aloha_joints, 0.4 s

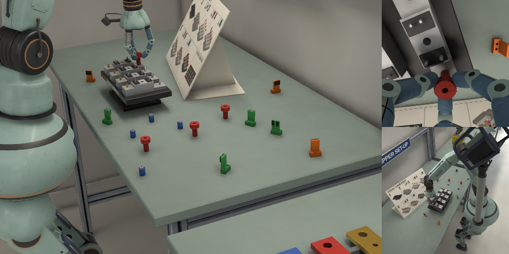R joints -30 14 117 -5 43 -5, 350 206 109, 0 0 -100, 78 62 0, 20, tips 0 -18 146, 15 8 146, -16 9 146. Torso joints 285. Base. Camera -180 -1578 724, 33 84 -43, 92 -39 -6
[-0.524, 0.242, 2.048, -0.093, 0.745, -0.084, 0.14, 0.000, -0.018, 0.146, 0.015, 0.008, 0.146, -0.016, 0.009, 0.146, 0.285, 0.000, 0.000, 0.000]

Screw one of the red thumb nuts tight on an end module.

[-0.524, 0.242, 2.048, -0.092, 0.745, 0.866, 0.04, 0.000, -0.004, 0.139, -0.002, 0.001, 0.137, 0.000, -0.001, 0.137, 0.285, 0.000, 0.000, 0.000]
